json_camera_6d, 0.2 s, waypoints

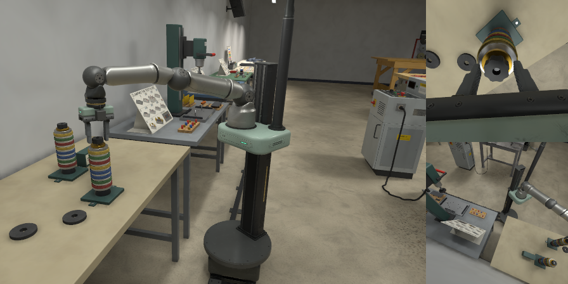R -425 -12 1092, -6 95 30, 73 -16 67, 52. Base. Camera 601, 3 -94 -33
{"arm": {"position": [-0.425, -0.012, 1.092], "rotation": [-0.683, -0.261, 0.682, 0.727, -0.161, 0.667], "gripper": 0.052}, "base": [0.000, 0.000, 0.000]}

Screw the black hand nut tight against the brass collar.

{"arm": {"position": [-0.426, -0.014, 1.092], "rotation": [-0.936, -0.168, 0.310, 0.345, -0.265, 0.900], "gripper": 0.052}, "base": [0.000, 0.000, 0.000]}
